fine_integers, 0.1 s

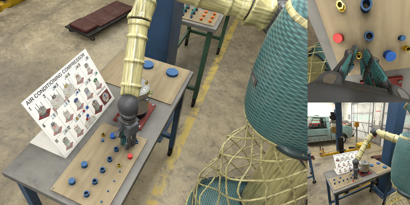R 644 17 20, 1 1 -100, 68 -74 0, 21. Camera 567 762 991, -2 -72 -69, -100 -4 7
64360,1668,1978,-29213,-11416,-132,2084

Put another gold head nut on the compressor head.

64365,1637,1958,-29213,-11415,-135,0
